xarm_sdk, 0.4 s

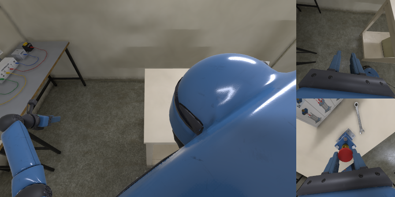R 34 -797 225, 0 0 -100, -99 -15 0, 42. L 722 9 207, 31 -48 -82, -84 -54 0, 30. Base. Head -48 52. Camera 81 -56 876, 41 -46 -79, -74 -67 0
right.set_servo_cartesian([34.3, -797.1, 225.2, -179.8, -0.2, -81.6])
right.set_gripper_position(383)
left.set_servo_cartesian([722.4, 9.4, 207.4, 179.8, -34.9, -57.0])
left.set_gripper_position(275)
base.move(0.0, 0.0, 0.0)
head.move(-48.1, 52.0)

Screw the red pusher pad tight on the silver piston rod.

right.set_servo_cartesian([34.5, -797.3, 224.8, -179.9, -0.1, -81.6])
right.set_gripper_position(500)
left.set_servo_cartesian([722.4, 9.1, 207.3, 179.8, -34.9, -57.0])
base.move(0.0, 0.1, 0.0)
head.move(-48.0, 52.0)
